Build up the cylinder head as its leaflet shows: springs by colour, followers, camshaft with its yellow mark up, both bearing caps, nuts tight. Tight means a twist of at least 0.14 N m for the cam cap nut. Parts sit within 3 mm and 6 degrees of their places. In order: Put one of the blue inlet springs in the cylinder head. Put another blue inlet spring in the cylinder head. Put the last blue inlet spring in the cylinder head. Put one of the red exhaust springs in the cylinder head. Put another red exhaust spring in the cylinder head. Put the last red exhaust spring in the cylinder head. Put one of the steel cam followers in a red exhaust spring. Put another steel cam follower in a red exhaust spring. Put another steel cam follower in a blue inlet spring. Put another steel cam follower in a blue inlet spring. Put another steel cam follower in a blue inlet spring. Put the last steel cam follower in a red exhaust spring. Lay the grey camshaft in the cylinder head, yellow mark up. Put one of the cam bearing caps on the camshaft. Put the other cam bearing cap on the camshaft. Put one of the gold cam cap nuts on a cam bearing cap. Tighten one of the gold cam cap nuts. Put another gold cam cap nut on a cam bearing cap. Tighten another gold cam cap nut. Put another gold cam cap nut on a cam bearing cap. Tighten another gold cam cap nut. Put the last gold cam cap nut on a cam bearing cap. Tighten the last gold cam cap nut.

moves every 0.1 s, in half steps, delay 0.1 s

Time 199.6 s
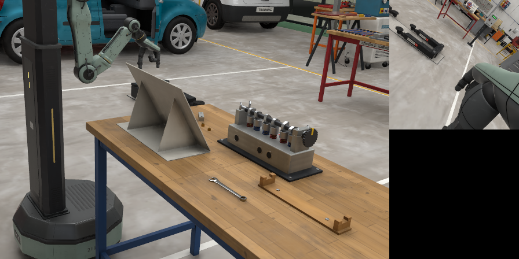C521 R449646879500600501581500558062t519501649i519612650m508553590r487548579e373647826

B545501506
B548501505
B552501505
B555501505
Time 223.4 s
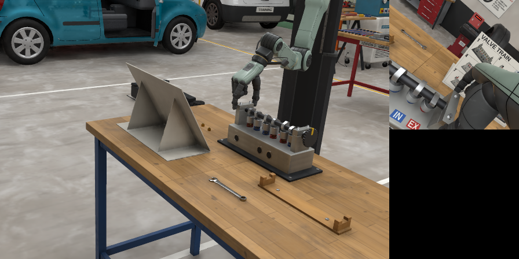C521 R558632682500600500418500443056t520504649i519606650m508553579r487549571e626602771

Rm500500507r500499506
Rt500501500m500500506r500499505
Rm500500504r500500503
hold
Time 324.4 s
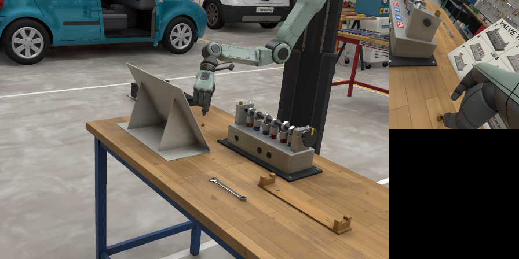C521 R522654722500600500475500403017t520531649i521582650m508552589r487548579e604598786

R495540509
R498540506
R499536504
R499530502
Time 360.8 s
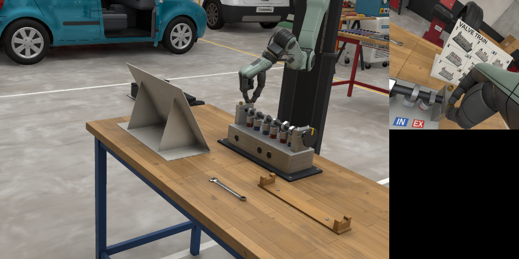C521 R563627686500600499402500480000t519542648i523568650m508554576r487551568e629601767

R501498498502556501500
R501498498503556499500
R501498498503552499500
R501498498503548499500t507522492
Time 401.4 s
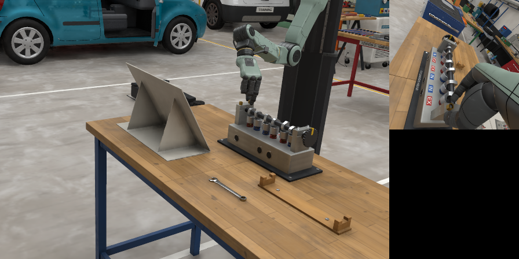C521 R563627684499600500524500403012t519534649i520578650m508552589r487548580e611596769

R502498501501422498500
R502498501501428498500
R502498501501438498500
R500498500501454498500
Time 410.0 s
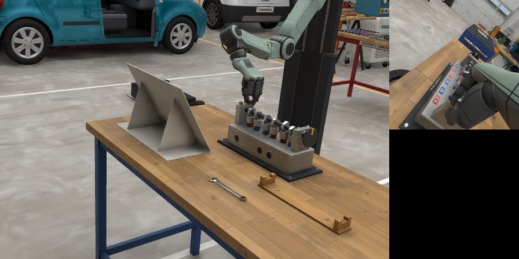C521 R563628684500600500561499421003t519541649i521572650m508552589r487549580e602588763

R500500500500504500500t500501500i500499500
R498500499500510500500t501507498i501494498m500500499r500500499
R498500499500514500500m500500498r500500498
R498500499500514500500t501508498i501494498m500500497r500500497
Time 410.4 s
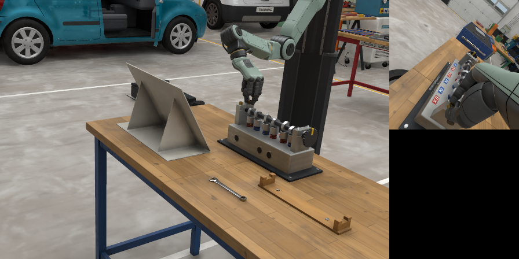C521 R563628684501600500558499418001t520542649i521570650m508553589r487549579e603589764

R499500497500514500500t500508498i501493498m500500497
R499500497500514500500t501509498i501492498r500500498
R498500499500514500500t501510497i501491497m500500498
R498500499500514500500t501512497i501490497r500501498
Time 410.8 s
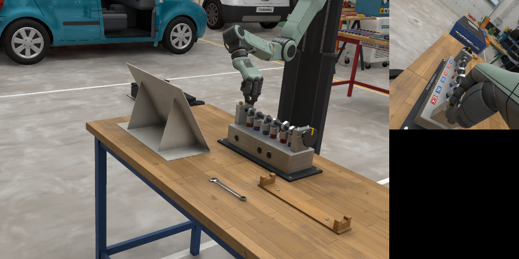C521 R563628684501600500549499413000t519542649i522570650m508553586r487549576e605591765

R497500497500514500500t502513496i502489496
R497500497500514500500
R496500499500514500500t502515495i502488496m500500499
R496500499499512502500t503516495i502487496m500500498r500500499
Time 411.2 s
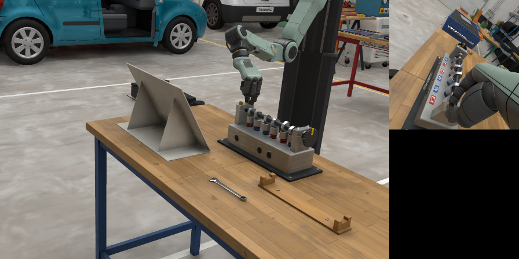C521 R563628684501600500539500408000t519542649i522570650m508553585r487550575e607593767

R496500499499508502500t503516495i502486495
R498500499t502517494i502484494
Rt502518494i502483494m500500499r500500499
Rt503519494
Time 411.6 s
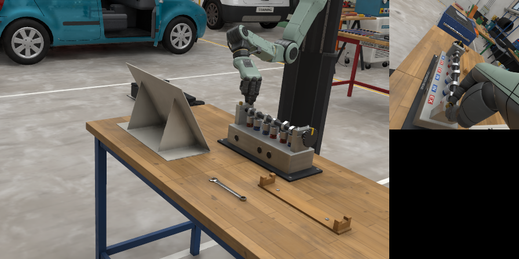C521 R562628684500600500534500406000t520543648i522569650m508553583r487550574e608594768

Rt502515495i502487495
Rt501505499i501496499
Rt500499500i500501500m500500501r500500501
Rt500499500
Rt500499500i500501500
Rt500499500
Rt500497500i500503500
Rt500492500i499508500m500500502r500500502
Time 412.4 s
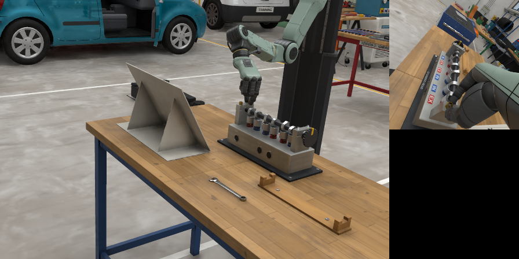C521 R562628684500600500534500406002t519541649i522571650m508553583r487550574e608594768

Ri498509500m500500503r500499504
Rt500496500i499504500r500499504
Rm500500503r500499503
Rr500500502
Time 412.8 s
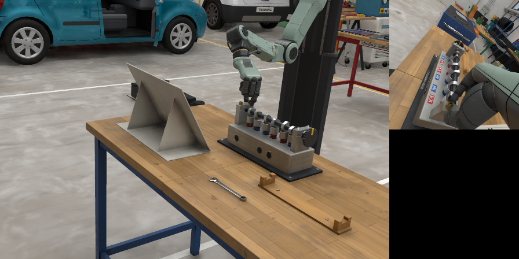C521 R562628684500600500534500406013t519534649i520579650m508553586r487548578e608594768

Rm499500502
R502500501500492500500m499500502
R502500501500484500500m500500502
R502498501500476500500
R502498501500468500500
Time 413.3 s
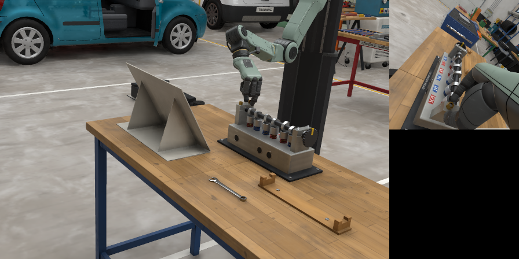C521 R563628684500600500540500408013t519534649i521578650m508553589r487549579e607593767

R502500501500466500500
R502500501501466498500
R502498501501472498500
R503498499500482500500
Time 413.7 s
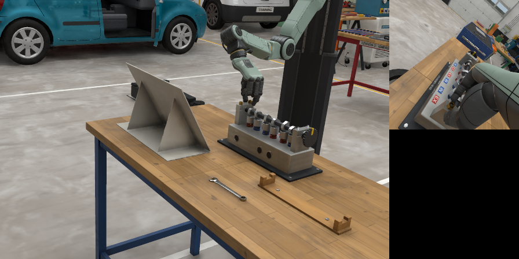C521 R563628684501600500562499421013t519534649i521578650m508553590r487549579e602588763

R502500501500490500500
hold
hold
hold
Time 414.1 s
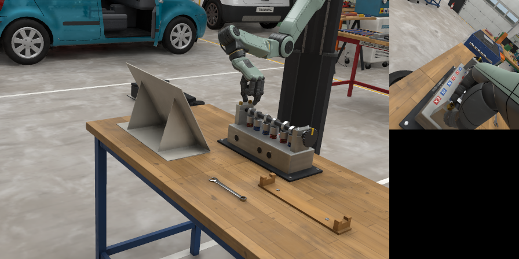C521 R563628684501600500569499427013t519534649i521578650m508553590r487549579e600586761

Rt500504500i500497500
R502500501t500506500i500496500
Ri500495500
Rt500505500i501495500
R500498500t500505500i501495500
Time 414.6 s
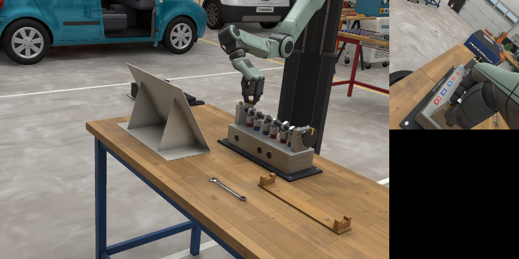C521 R563628684501600500569499427005t520539649i521574650m508553590r487549579e601586761

Rt500505500i501495500
Rt500500499i500495500
Rt501508497i501493497m500500499
Rt502524491i504479491m500500496r500500497
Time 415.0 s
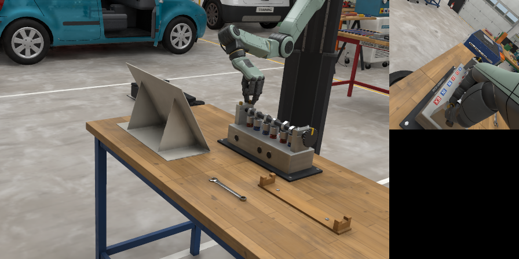C521 R563628684501600500569499427001t520541649i521570651m508553590r487549579e601586761

Rt505538484i507467483
Rt505540481i507464481m500500496r500500496
Rm500500496r500500497
Rm500500496r500500497
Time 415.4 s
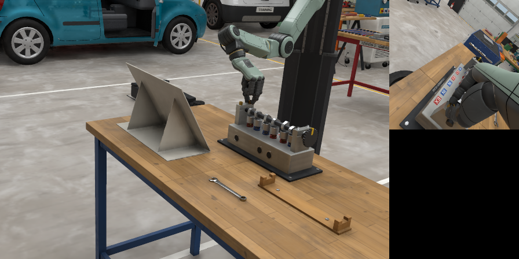C521 R563628684501600500569499427000t520544648i522568649m508553585r487549575e601586761

Rm500500496r500500497
Rm500500496r500501497
hold
Rm500500497r500501497
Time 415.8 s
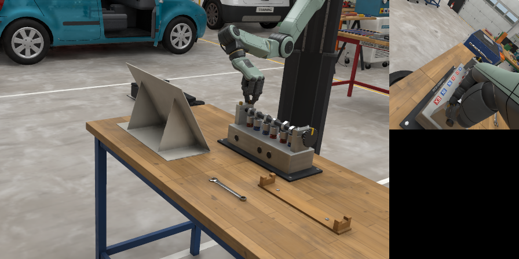C521 R563628684501600500568499427000t520544648i522569650m508553580r487549572e601586761

hold
Rm500501497r500501497
hold
hold
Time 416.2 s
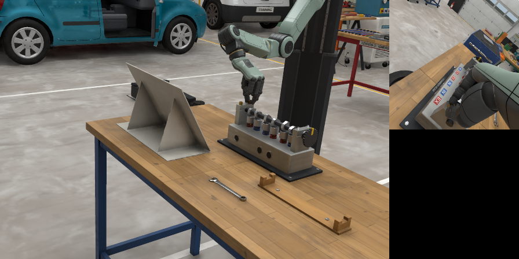C521 R563628684501600500568499427000t520544648i522569650m508554576r487551568e601586761

hold
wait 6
R501500498502508501500
R501498498500516500500
R501498498500518500500
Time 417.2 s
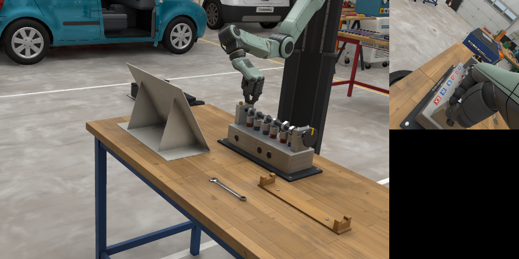C521 R563628684501600500565500424000t519544648i522568649m508554576r487551568e601586761

R501498498500518500500
R501498498499518502500
R499500497499518502500
R499500497500518500500
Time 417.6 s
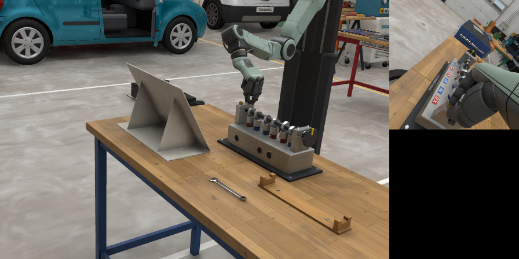C521 R563628684501600500554500416000t517544648i522568649m508554576r487551568e604590764

R499498497500518500500
R497498497499518502500t510538481r500501500
R497500497499520502500
R497498497500520500500
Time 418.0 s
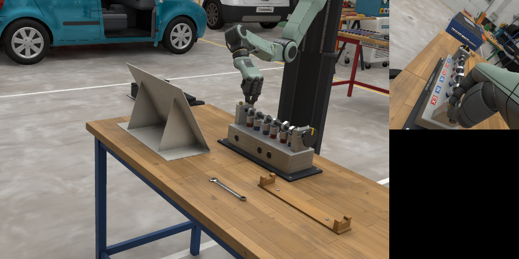C521 R563628685501600500543500409000t516544648i522568649m508554576r487551568e606592766

R497498497500518500500
hold
Rt513539481
hold
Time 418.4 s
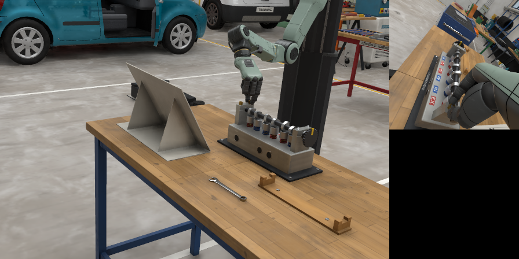C521 R564628685501600500533500406000t515544648i522567649m508554576r487552568e609594768

hold
R496500499499504502500
R494500498499506502500
R494500498500506500500
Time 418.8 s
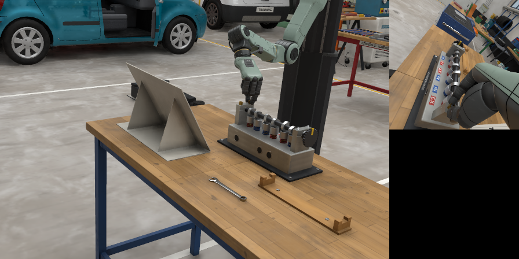C521 R563628685501600500532500405000t516544648i522568649m508554576r487552568e609594768

R494500498500506500500
R492498497499508502500
R492498497499508502500t514540480
R492498497499506502500
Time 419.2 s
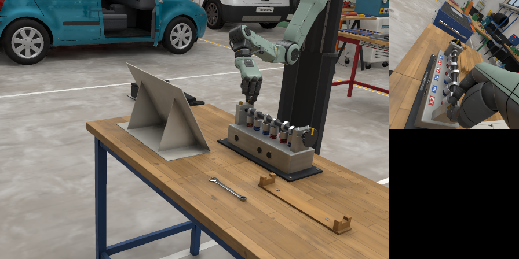C521 R563628684501600500528500404000t516543648i523568649m508554576r487552568e610595769

R491498497500506500500
hold
R492498497499504502500
hold
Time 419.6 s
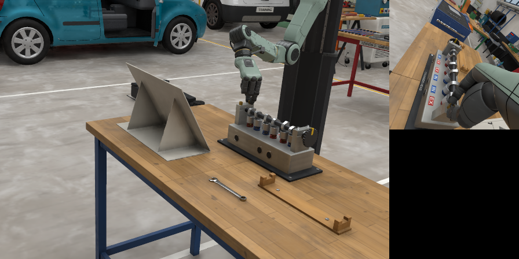C521 R563628684501600500526500403000t517543648i523568649m508554576r487552568e610595769

Rt514540480i506466481
Rt511531487i504473487
Rt504511497i501490497
Rt499500500i499500500
Rt499499500i499501500
hold
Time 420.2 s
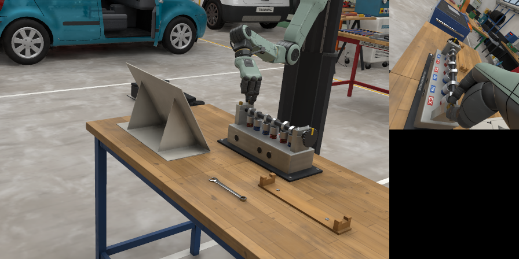C521 R563628684501600500525500403000t517542649i523569650m508554576r487552568e610595769

Rt500500499i500500499
Rt500498499i500502499
Rt501493500i499507500m500499503r500499503
Rt502490501i498512500m500500505r500499506
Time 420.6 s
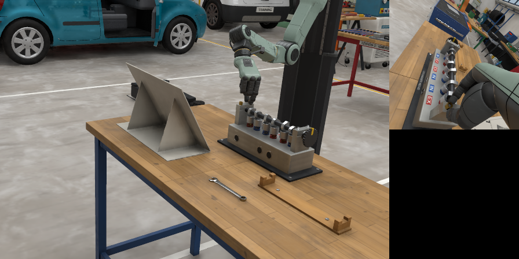C521 R562628684500600500524500403003t517541648i522571649m508554576r487552568e610595769

R500500500i498509501m500499509r500499506
Ri499503500r500499506
Rt501499500m499501504r500498505
Rm500500503r500498505
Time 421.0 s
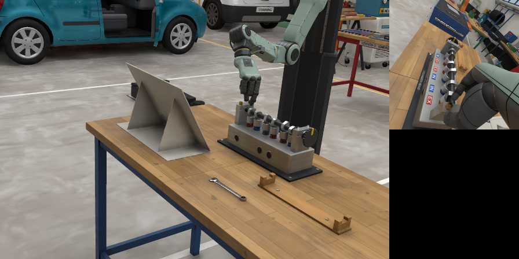C521 R562628684500600500524500403017t519531649i520582650m508553584r487550575e610595769

Rm500500503
hold
Rm500500502
Rm500500502
hold
R500498500500496500500
